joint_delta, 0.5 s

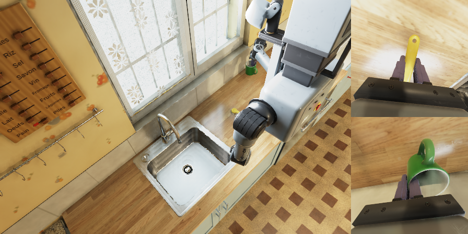R joints 25 13 22 73 38 -93 -59, 526 -535 120, 15 -6 -99, 7 100 -5, 9. L joints 3 1 -70 99 -9 -99 88, 197 -118 56, 8 2 -100, -16 99 1, 24. Torso joints 641. Base. Camera -219 727 1325, 53 -32 -78, -66 -74 -15

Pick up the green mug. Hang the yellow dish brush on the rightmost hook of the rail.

R437570421659457437457492 L610500414487443502467476 B500500500
